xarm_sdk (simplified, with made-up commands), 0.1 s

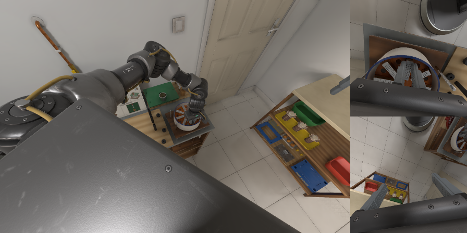R 577 -290 536, 0 0 -100, 0 100 0, 110. L 496 148 100, 0 0 -100, -82 58 0, 15. Base. Head 32 59. Camera 108 36 814, 43 27 -86, 53 -85 0
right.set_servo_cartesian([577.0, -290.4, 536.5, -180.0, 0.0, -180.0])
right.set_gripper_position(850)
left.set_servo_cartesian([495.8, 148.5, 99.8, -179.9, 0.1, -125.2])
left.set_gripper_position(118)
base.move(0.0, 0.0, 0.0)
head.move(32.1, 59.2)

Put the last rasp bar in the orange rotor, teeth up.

right.set_servo_cartesian([576.8, -290.5, 536.6, -180.0, 0.0, -180.0])
left.set_servo_cartesian([495.6, 147.1, 94.6, -179.8, 0.1, -125.2])
left.set_gripper_position(64)
base.move(0.1, 0.1, 0.0)
head.move(32.0, 59.2)
